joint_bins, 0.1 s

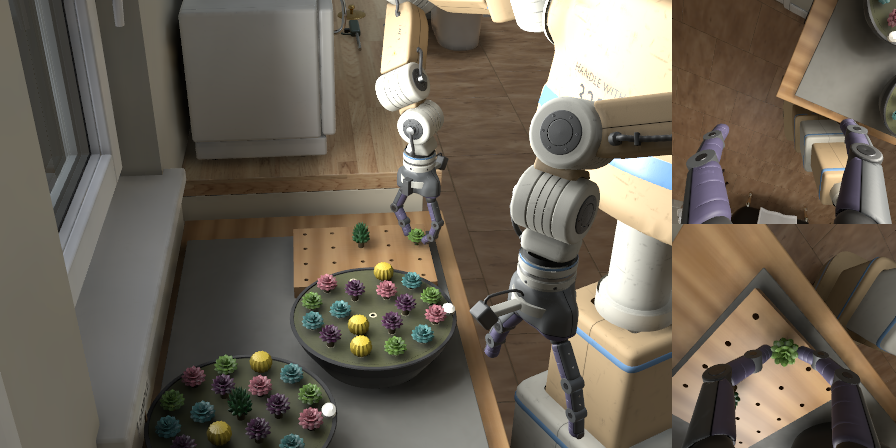R joints 66 79 -121 124 -42 -32 12, 157 -415 62, 0 0 -100, -35 94 0, 26, tips 0 -21 145, 0 22 146. L joints 118 24 -122 95 -68 23 -111, 419 232 299, 0 0 -100, 0 -100 0, 126, tips 0 75 146, 0 -74 147. Torso joints 630. Base. Camera 956 805 982, -39 -76 -53, -88 47 -2

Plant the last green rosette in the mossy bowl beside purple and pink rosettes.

134 132 132 136 116 129 135 23 128 128 128 128 128 128 128 128 128 128 128 128 128 255 128 128 128 128 128 128 128 128 128 128
